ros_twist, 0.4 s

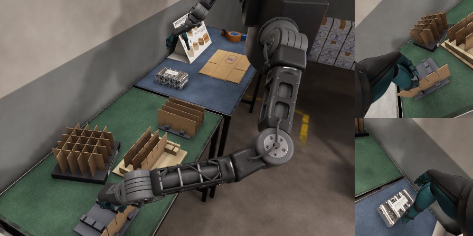R 374 -390 1047, 0 0 -100, 100 0 0, 96, tips 15 -12 123, 21 106 124, 4 106 125, -13 107 122. L 533 564 938, 0 0 -100, -91 42 0, 13, tips 15 -33 124, 24 -61 125, 6 -61 125, -10 -40 66. Camera 353 1003 1678, 0 -77 -64, -100 -3 3

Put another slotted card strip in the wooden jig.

right_twist: {linear: {x: 0.000, y: 0.000, z: 0.000}, angular: {x: 0.00, y: 0.00, z: 0.00}}
right_gripper: {position: 0.096}
right_thumb: {thumb_x: 0.000, thumb_y: 0.000, thumb_z: 0.000}
right_index: {index_x: 0.000, index_y: 0.000, index_z: 0.000}
right_middle: {middle_x: 0.000, middle_y: 0.000, middle_z: 0.000}
right_ring: {ring_x: 0.000, ring_y: 0.000, ring_z: 0.000}
left_twist: {linear: {x: -0.001, y: -0.001, z: -0.022}, angular: {x: 0.00, y: 0.00, z: 0.00}}
left_gripper: {position: 0.013}
left_thumb: {thumb_x: 0.000, thumb_y: 0.000, thumb_z: 0.000}
left_index: {index_x: 0.000, index_y: 0.000, index_z: 0.000}
left_middle: {middle_x: 0.000, middle_y: 0.000, middle_z: 0.000}
left_ring: {ring_x: 0.000, ring_y: 0.000, ring_z: 0.000}
